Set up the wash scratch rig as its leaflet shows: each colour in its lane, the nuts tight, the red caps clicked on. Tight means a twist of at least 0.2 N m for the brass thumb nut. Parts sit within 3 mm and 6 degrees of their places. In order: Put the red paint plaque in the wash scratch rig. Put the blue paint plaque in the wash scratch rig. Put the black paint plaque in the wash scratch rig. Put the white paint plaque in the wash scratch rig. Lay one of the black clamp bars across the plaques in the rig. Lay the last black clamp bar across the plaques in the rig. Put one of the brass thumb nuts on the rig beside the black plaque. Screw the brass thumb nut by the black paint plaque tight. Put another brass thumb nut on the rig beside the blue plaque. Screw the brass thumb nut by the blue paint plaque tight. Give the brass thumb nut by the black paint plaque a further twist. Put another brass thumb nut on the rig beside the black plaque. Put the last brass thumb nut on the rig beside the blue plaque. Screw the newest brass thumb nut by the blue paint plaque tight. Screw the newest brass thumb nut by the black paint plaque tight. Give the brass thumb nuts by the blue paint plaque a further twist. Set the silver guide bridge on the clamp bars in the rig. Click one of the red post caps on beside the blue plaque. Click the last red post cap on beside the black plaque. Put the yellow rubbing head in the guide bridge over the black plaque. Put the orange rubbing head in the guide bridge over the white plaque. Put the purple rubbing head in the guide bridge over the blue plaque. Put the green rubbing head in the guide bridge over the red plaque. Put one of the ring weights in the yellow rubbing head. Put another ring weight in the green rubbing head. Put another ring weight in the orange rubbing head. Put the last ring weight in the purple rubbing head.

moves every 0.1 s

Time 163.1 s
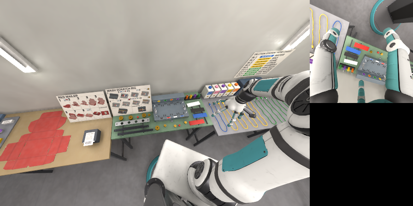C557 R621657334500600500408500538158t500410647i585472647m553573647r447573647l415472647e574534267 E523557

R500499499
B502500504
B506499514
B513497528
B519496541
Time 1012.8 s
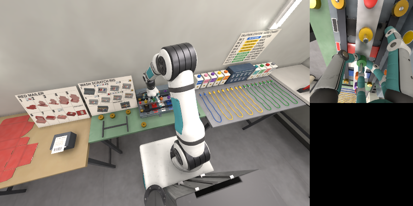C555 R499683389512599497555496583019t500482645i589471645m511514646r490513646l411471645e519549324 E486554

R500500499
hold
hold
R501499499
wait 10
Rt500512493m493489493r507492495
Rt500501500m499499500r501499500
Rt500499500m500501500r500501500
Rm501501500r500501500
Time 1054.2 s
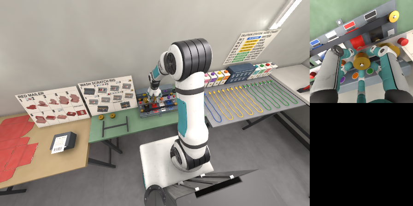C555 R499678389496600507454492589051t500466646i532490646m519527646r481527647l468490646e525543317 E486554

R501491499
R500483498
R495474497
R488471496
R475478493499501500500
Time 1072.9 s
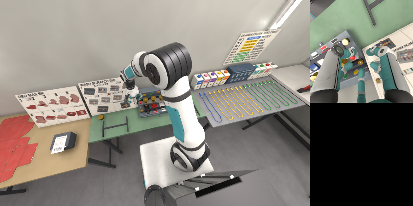C555 R457667376499600502466498594051t500466647i532490647m520527646r480527646l468490646e510544310 E486554

R455505487
R457507487501501501500
R459507487501502501500
R460509488
R461511488500502501500
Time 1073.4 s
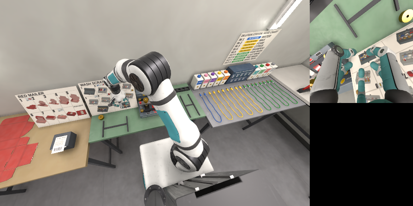C555 R433671369499600504469496595051t500466647i532490647m520527646r480527646l468490646e497551311 E486554

R461512489
R460510489501502501500
R458509489
R458509488500502501500
R458509487500502501500
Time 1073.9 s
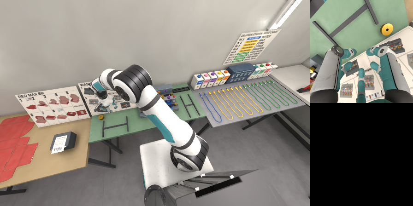C555 R413677364499600504472496596051t500466647i532490647m520527646r480527646l468490646e484562311 E486554

R458508485
R457509485501501501500
R459512486501502501500
R466521489
R475528493
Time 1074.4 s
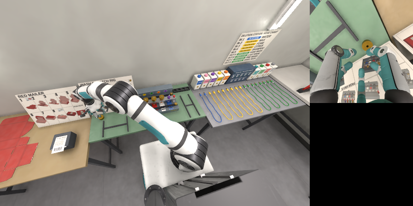C555 R388685356499600505476495597051t500466647i532490647m520527646r480527646l468490646e471578310 E486554

R485530497
R493527500500501501500
R497520501
R499512500
R500505499
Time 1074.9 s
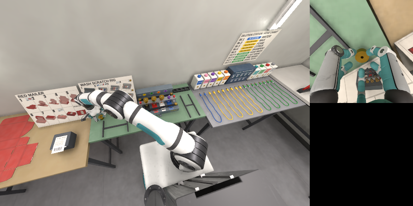C555 R383698355499600504477495597051t500466647i532490647m520527646r480527646l468490646e466590311 E486554

hold
hold
hold
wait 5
R501499500
R501500501
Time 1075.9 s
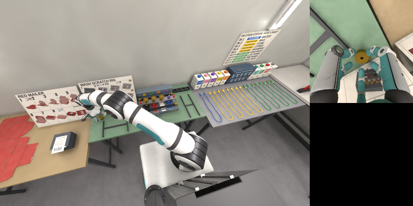C555 R383699356498600505477495597051t500466647i532490647m520527646r480527646l468490646e466591311 E486554

R501502501
R501503501
R501504501
R501504501
R501504500
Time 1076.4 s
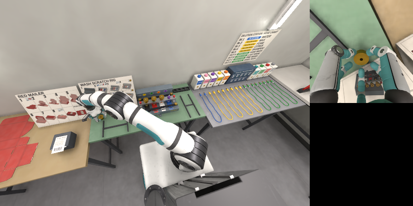C555 R383701356499600505477495597051t500466647i532490647m520527646r480527646l468490646e465593312 E486554

R501504499
R501504499
R502505500
R502505500
R501504499
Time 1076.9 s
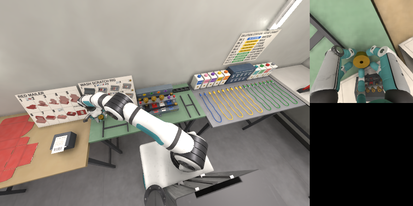C555 R383705357498600505477495597051t500466647i532490647m520527646r480527646l468490646e465595312 E486554

R501502498
R501502499
hold
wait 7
R502499499t500502500i498500500m499499500r500499500l501500501
Rt500505500i495501500m497496500r502496500l504501501
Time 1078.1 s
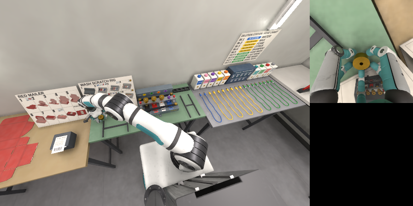C555 R383706356498600505477495597051t500467647i532490647m520527646r480527646l468490646e465596312 E486554

Rt500505500
Rt500505500i495502500r503496500l505502500
Rt500505500i495502500m497496500r503496500l506502500
Rt500505500i495502500l506502500
Rt500501499i498501499m499499499r501499499l502500499
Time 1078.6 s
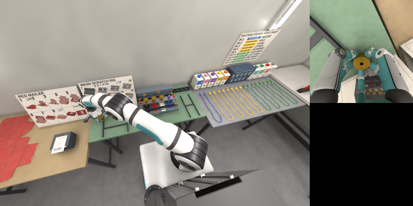C555 R383706356498600505477495597041t500473648i526492648m517523647r483523647l474492648e465596312 E486554

R501499499t500510495i487504493m492489494r508489494l513504493
Rt500518490i475508485m485480486r515479486l525508485
Rt500524486i468510479m481474480r520473480l532510479
Rt500523487i470510480m481475481r519474481
Rt500522488i470509481m482475482l531509480
